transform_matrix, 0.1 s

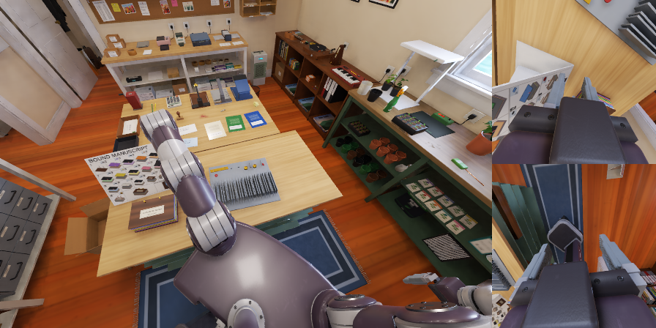R 255 -417 307, 1 -1 -100, -56 -83 0, 94. L 255 625 159, 1 0 -100, -40 -92 -1, 34. Base. Head 33 54. Camera 3 41 921, 50 32 -81, 54 -84 0
right matrix: 0.829 -0.558 0.008 0.255 -0.558 -0.830 -0.008 -0.417 0.011 0.002 -1.000 0.307; gripper: 0.094
left matrix: 0.916 -0.401 0.005 0.255 -0.401 -0.916 0.004 0.625 0.003 -0.005 -1.000 0.159; gripper: 0.034
base: 0.000 0.000 0.000
head: 0.573 0.937

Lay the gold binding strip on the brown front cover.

right matrix: 0.829 -0.559 0.008 0.255 -0.558 -0.829 -0.009 -0.417 0.012 0.002 -1.000 0.307
base: -0.006 0.007 -0.113
